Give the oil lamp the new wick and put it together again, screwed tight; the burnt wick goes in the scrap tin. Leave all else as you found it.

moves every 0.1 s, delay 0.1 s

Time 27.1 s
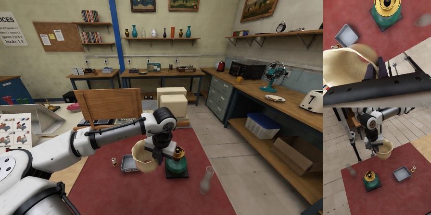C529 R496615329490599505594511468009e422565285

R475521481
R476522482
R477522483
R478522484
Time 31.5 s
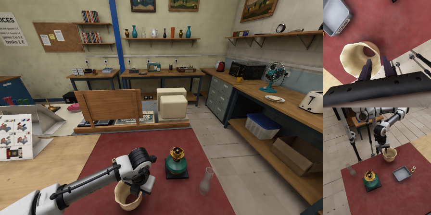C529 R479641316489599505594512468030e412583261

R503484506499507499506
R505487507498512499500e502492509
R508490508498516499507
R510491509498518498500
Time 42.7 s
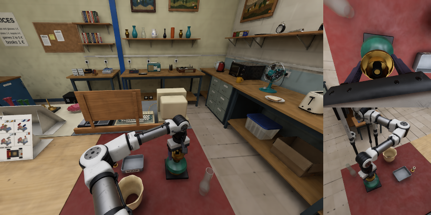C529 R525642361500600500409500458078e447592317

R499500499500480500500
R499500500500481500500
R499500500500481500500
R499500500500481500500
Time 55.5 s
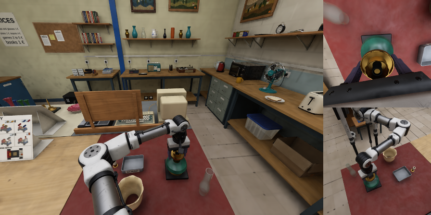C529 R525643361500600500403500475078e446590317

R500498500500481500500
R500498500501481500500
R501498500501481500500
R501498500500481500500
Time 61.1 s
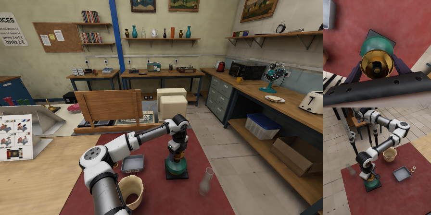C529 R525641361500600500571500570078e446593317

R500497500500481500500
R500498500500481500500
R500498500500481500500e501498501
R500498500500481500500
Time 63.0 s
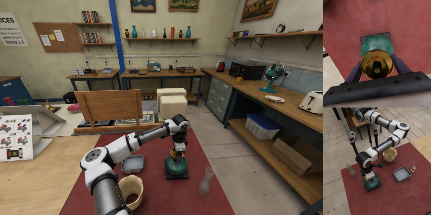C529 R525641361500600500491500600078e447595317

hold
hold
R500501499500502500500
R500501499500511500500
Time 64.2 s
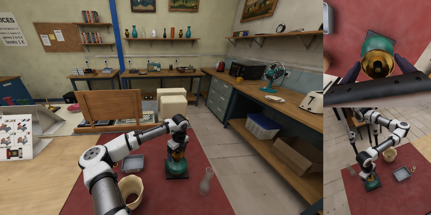C529 R525641361500600500585500552095e446592317

R500501500500553500500e500496500
R501501500500553500500
R501500500500554500500
R500500500500554500500e501497501
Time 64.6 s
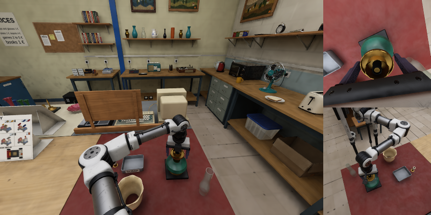C529 R525642361500600500597500475095e446591317

R500500500500553500500
R500499500500553500500e501496501
R500499501500553500500
R500500500500553500500e500497500
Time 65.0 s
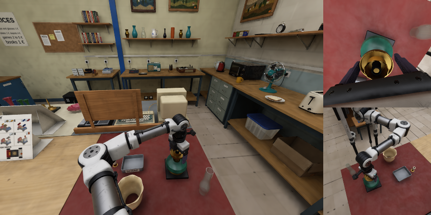C529 R525641361500600500549500413095e446590317

R500500500500553500500
R500500500501553500500
R500500500501553500500e500497500
R499500500500553500500
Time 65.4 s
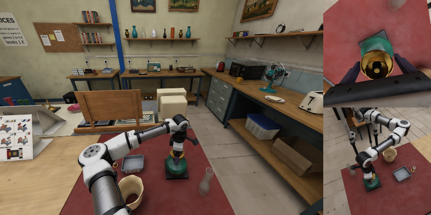C529 R525641361500600500462500407095e446589317

R499500500500553500500
R500500500500553500500e500498500
R500500500500553500500
R500500500500553500500
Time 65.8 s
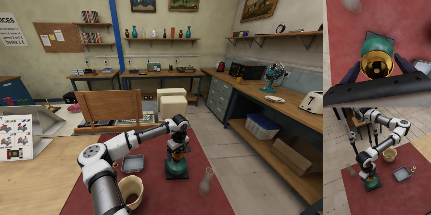C529 R525642361500600500407500462095e446589317

R500500500500553500500e500497500
R500500501500554500500
R500500501501552500500
R500501500500542500500e500499500
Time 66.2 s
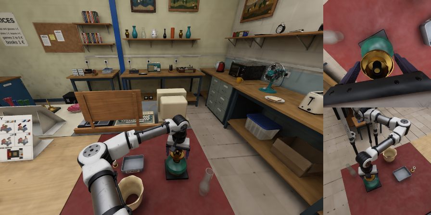C529 R525642362500600500408500540095e446589317

R500500499500530500500
R500500500500516500500
hold
hold
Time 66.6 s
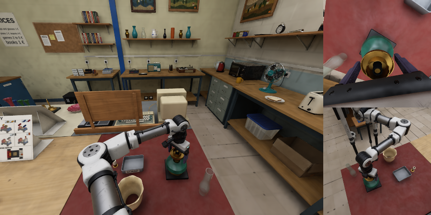C529 R525642361500600500430500571095e446589317

R500500500500500500500
hold
R500500500500500500489
hold
R500499500500500500460
R500499500500500500460
R500500500500500500460
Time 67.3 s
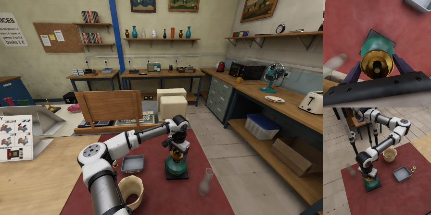C529 R525642361500600500430500571079e446589317

R500500500500500500490
R500500500500499500490
R500500500500496500490
R500499500500492500500
R500499500500486500500
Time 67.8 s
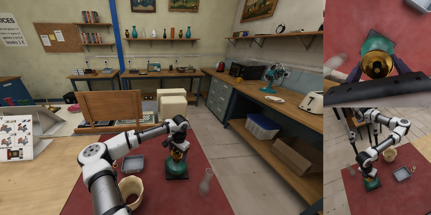C529 R525642361500600500427500568078e446589317

R500499500500482500500e500498500
R500499500500481500500
R500499500500481500500
R500499500500481500500
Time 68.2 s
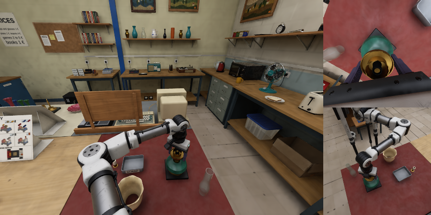C529 R525642361500600500412500547078e446589317

R500499500500480500500
R500499500500480500500e500497500
R500499500500481500500
R500498500500481500500
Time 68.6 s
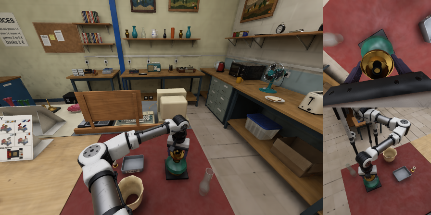C529 R525642361500600500402500519078e446589317

R500498500500481500500
R500498500500481500500
R500498500500481500500
R500498500500481500500e500497500
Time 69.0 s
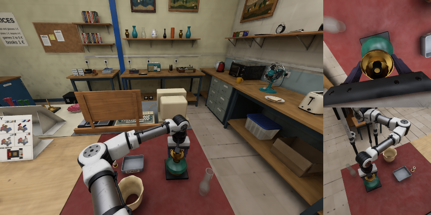C529 R525642361500600500400500490078e446590317

R500499500500480500500
R500498500500480500500
R500498500500481500500
R500498500500481500500
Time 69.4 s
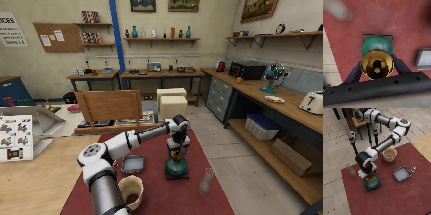C529 R525642361500600500406500465078e446589317

R500498500500481500500e500497500
R500497500500481500500
R499497500500481500500
R499498500500481500500
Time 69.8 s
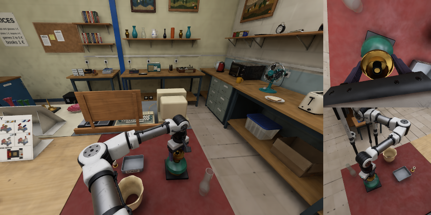C529 R525642361500600500420500440078e446589317

R499498500500481500500
R499498500500480500500
R500500499500480500500e500498500
R500501499500481500500
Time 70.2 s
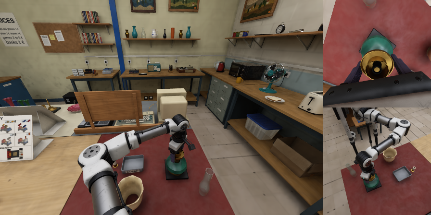C529 R525641362500600500441500419078e446590317

R500500499500481500500
R500499500500481500500
R500499500500482500500
R500499500500485500500e500497500
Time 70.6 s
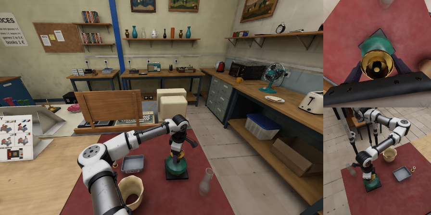C529 R525641361500600500471500404078e446590317

R500500499500489500500
hold
hold
R500499500499500500500
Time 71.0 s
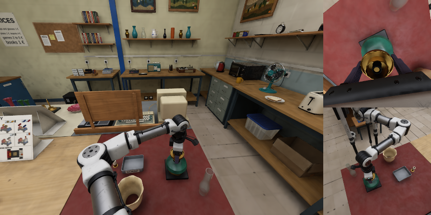C529 R525641361500600501484501401079e446589317

hold
hold
hold
R501499500
R501498500
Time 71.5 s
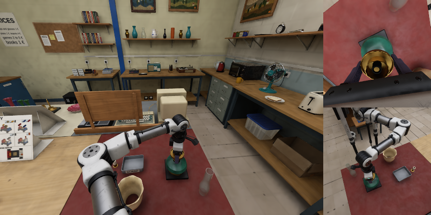C529 R525641361500600500484500401079e446589317

R501497500499500501500
R500497500
R500497500
R500497500
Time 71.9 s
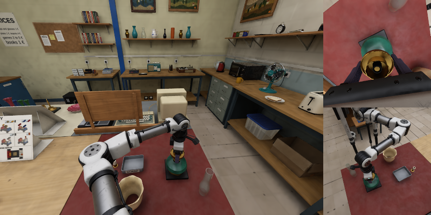C529 R525640361499600499484499401079e447589318

hold
R500499501
hold
R500499500
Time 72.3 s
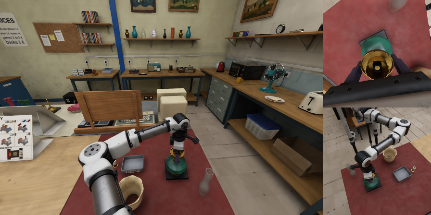C529 R525640362499600499484499401079e447589318

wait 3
R500499500
R500497499
R500495499501500499500
R499492499
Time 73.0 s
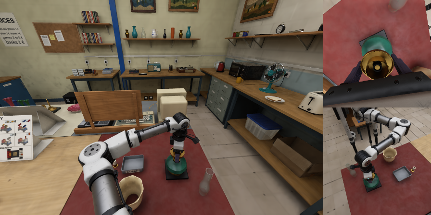C529 R525639361499600499484499401079e446588317

R499489500
R499487500
R500486500
R500485500
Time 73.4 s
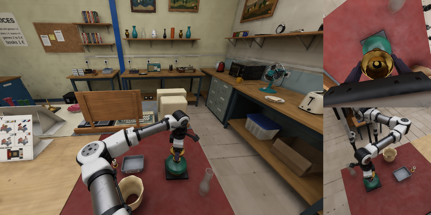C529 R525634361500600500484500401079e446586317

R501485501
R500485501
R500485500e501488500
R500485500
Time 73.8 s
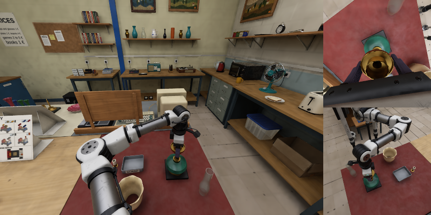C529 R525628361500600500484500401079e447584318

R500485500
R500485500
R500488500e501489500
R500492501
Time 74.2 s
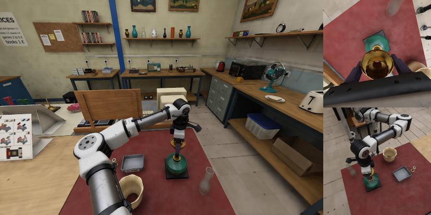C529 R525619361500600500484500401079e447576318

R500496501e500492499
hold
hold
hold
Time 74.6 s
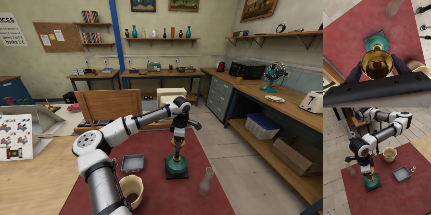C529 R525618362500600500484500401079e447575317

R497501493500496500500
R495502485500492500500
R491502476500489500500
R487501470500486500500
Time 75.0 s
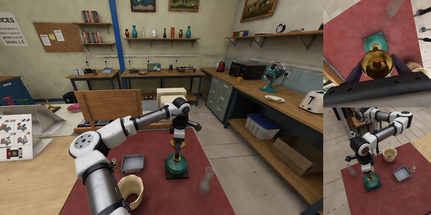C529 R524619359500600500489500401079e445575316

R486502467500484500500e479498481
R486504467499484500500
R488507468499484500500
R490511469499484500500
